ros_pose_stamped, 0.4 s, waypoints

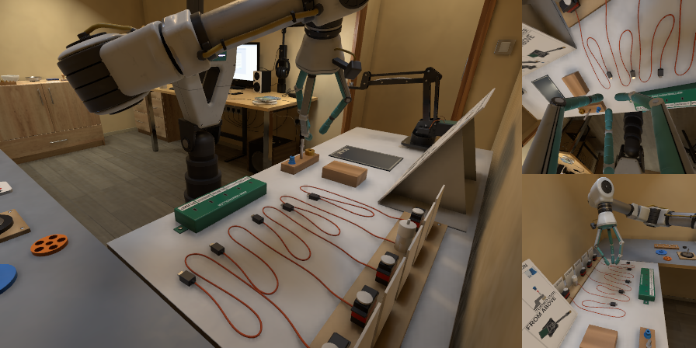R 525 -104 200, -20 35 -92, -78 -63 -7, 27, tips 0 -20 200, 17 10 200, -17 10 200. Camera 822 -641 358, -58 71 -40, 77 64 1
pose: {position: {x: 0.5245, y: -0.1036, z: 0.1997}, orientation: {x: -0.886, y: 0.416, z: 0.167, w: 0.118}}
gripper: {position: 0.0269}
thumb: {thumb_x: 0.0000, thumb_y: -0.0197, thumb_z: 0.1998}
index: {index_x: 0.0174, index_y: 0.0096, index_z: 0.1998}
middle: {middle_x: -0.0175, middle_y: 0.0096, middle_z: 0.1998}

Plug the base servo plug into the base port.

pose: {position: {x: 0.5304, y: -0.1297, z: 0.1746}, orientation: {x: -0.769, y: 0.609, z: 0.194, w: 0.008}}
gripper: {position: 0.0265}
thumb: {thumb_x: 0.0000, thumb_y: -0.0199, thumb_z: 0.1998}
index: {index_x: 0.0170, index_y: 0.0097, index_z: 0.1993}
middle: {middle_x: -0.0171, middle_y: 0.0097, middle_z: 0.1994}
